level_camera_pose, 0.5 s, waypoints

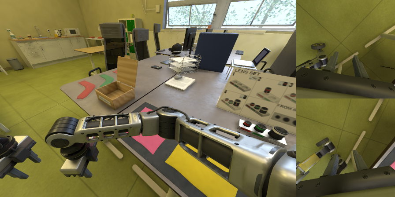R -213 429 163, 0 100 0, -1 0 100, 42. L -439 429 159, 1 100 0, -1 0 100, 42. Base. Camera 498, 0 58 82, 100 0 0
R447607291500600500499500600042 L390607290501600500499500600042 B500500500

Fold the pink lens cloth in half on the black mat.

B485502374
